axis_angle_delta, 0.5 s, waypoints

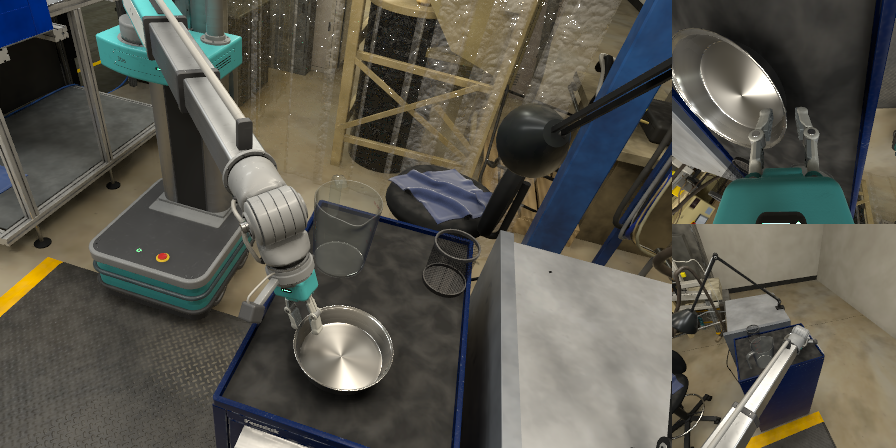R 811 760 35, 7 33 -94, -21 -92 -34, 25. Camera 1250 860 609, -76 -14 -63, -27 95 12

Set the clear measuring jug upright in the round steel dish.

position: 0.0 0.0 12.4; rotation: -0.99 0.14 0.06 0.1
